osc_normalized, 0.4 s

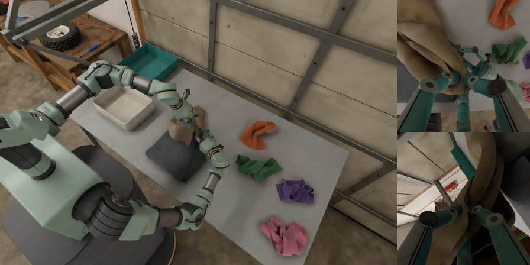R 613 -111 969, 46 88 -12, -82 38 -42, 1, tips 0 -10 148, 5 5 148, -6 6 148. L 567 -102 1102, 30 -25 -92, 62 -68 38, 3, tips 0 6 147, 10 -7 148, -9 -6 148. Base. Camera 66 -508 1959, 45 33 -83, 58 -81 0

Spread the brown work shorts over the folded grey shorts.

[-0.007, 0.002, 0.186, -0.253, -0.127, -0.029, 0.90, 0.000, 0.000, 0.000, 0.000, 0.000, 0.000, 0.000, 0.000, 0.000, -0.092, 0.129, 0.071, 0.002, 0.001, -0.108, 0.30, 0.000, 0.000, 0.000, 0.000, 0.000, 0.000, 0.000, 0.000, 0.000, 0.000, 0.000, 0.000]
